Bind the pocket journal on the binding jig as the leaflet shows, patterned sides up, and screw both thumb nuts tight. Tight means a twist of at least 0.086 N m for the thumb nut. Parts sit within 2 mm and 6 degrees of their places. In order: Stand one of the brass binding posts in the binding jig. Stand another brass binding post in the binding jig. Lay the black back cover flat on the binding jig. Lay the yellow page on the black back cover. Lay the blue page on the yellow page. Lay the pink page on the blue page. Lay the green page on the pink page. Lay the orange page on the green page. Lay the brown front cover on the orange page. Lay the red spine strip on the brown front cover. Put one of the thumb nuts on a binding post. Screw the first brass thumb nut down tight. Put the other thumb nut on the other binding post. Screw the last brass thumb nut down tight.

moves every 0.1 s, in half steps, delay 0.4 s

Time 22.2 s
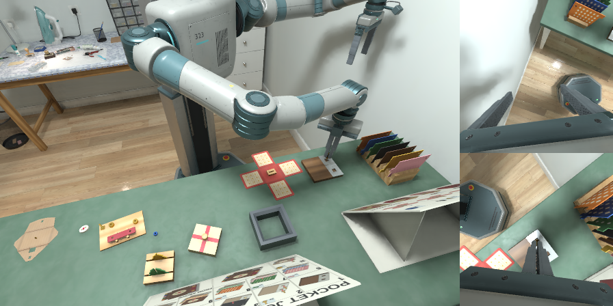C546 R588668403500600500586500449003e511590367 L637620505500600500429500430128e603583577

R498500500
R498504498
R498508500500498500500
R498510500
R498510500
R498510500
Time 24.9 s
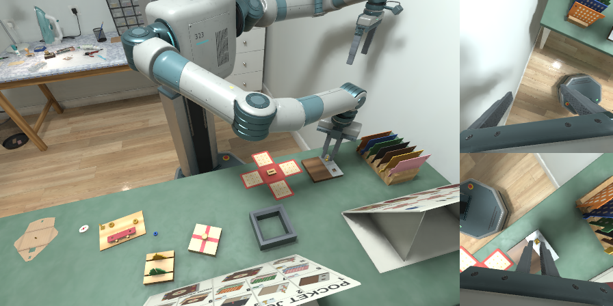C546 R588668403500600500586500449018e511590367 L637621505500600500429500430128e603583577

R396440444500534500500
R394460426502538500500
R394478412502540502500
R394490404502542502500
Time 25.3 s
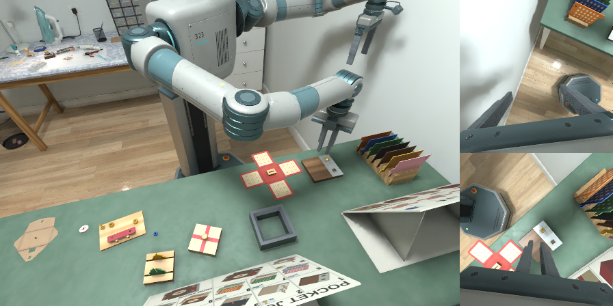C546 R577656399501600499579499439018e503582357 L636620505500600500429500430128e603583577

R392496402500544502500
R390498404500544502500
R386500408500544502500
R384500412500544502500
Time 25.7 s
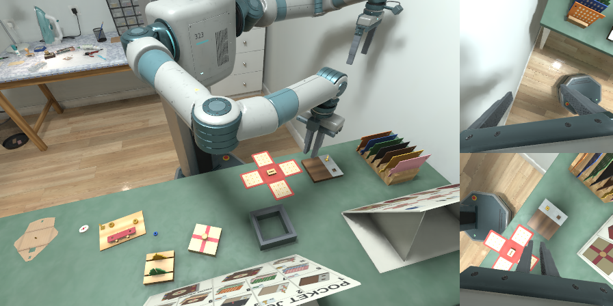C546 R561651386501600500565499424018e486580343 L637620505500600500429500430128e603583577

R382500416500544500500
R380498422500544500500e372492463
R376498429500542500500
R374498435500540502500
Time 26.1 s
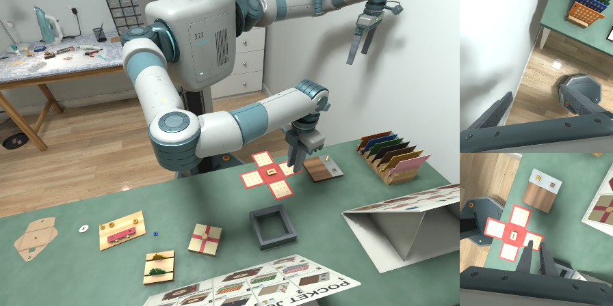C546 R543651370500600500544500410018e466580333 L637620505500600500429500430128e603583577

R370498441500540502500
R368498445500540502500
R366498451500540500500
R362500459500538500500
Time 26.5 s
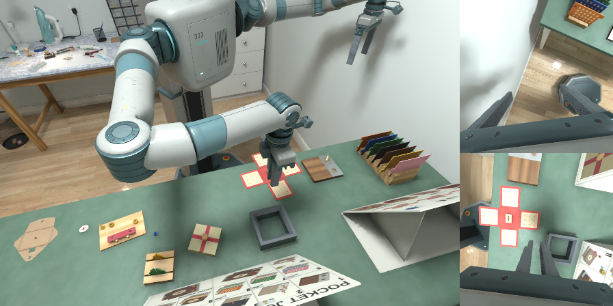C546 R524651358501600499521499402018e444579328 L636620505500600500429500430128e603583577

R360500465500538500500
R358500469500538502500
R358498473502536502500e356486531
R358498479502536502500 Le504506492
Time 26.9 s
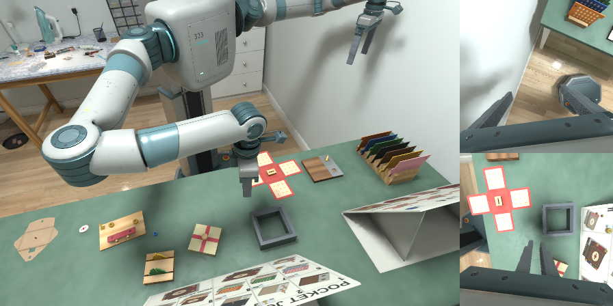C546 R503650350501600499499499400018e420579327 L637620505500600500429500430128e603583577

R356498485500534502500
R356498489500534500500
R354500493500534500500
R354500493500534500500
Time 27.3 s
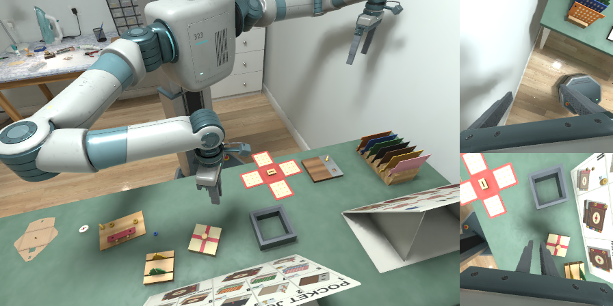C546 R480651345500600500478500402018e396578332 L636620505500600500429500430128e603584577

R354498495500534502500
R354498497500532502500
R354498501500532502500
R356498503500532500500
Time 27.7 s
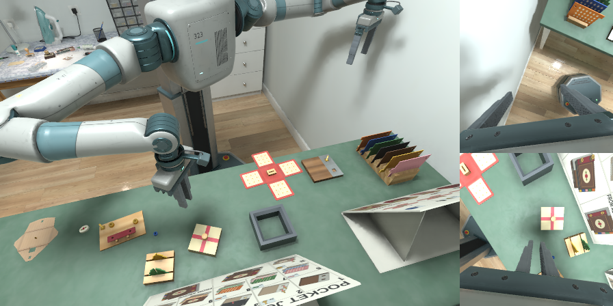C546 R457651343501600499460500408018e372576343 L636620505500600500429500430128e603583577

R356498503500532500500
R356500505500530500500e403484626
R358504501500530502500e413486624
R364510495500530502500e428490616
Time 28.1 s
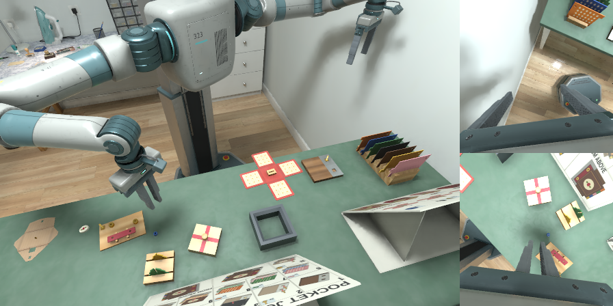C546 R434650343500600499444500417018e351573360 L636620505500600500429500430128e603584577

R372518487500532502500
R382528480500530500500
R398534478500528500500
R418538478500522500500
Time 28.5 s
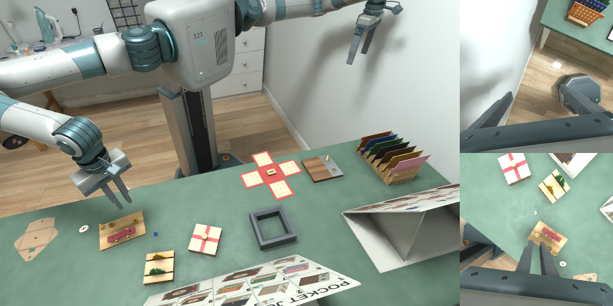C546 R411651343500600499430500428018e335570380 L636620505500600500429500430128e603584577

R444538484500516502500
R468538492e498508504
R486534498e500510498
R494526500e500508498
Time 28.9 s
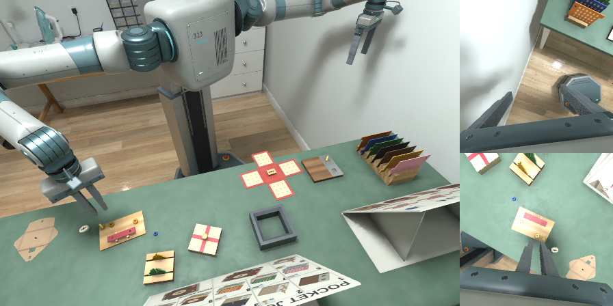C546 R394656339501600500420500440018e330569392 L636620505500600500429500430128e603584577

R498516500e502502496 Le500498500
hold
hold
hold
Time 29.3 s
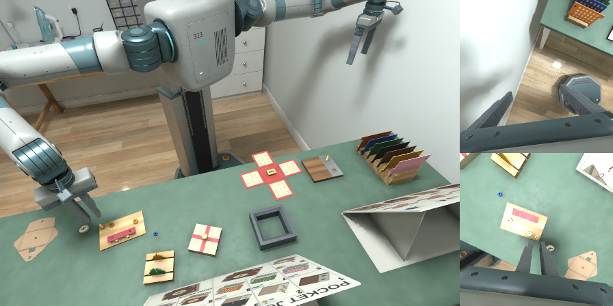C546 R390662338500600500418500443018e330570392 L636620505500600500429500430128e603584576

hold
hold
hold
R500500502
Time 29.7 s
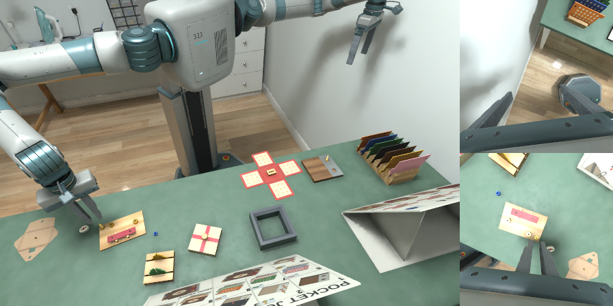C546 R390663338500600500418500443018e330570392 L636620505500600500429500430128e603584577

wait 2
R500504500
R500510500
R500520500500498500500
R500528500500496500500
R498532500
R498534500
R498530500
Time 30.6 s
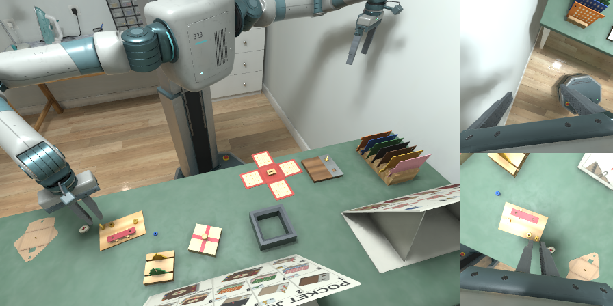C546 R390665338500600500418500443018e330570391 L636620505500600500429500430128e603584577

R498528502
R498520502
R500514502
hold
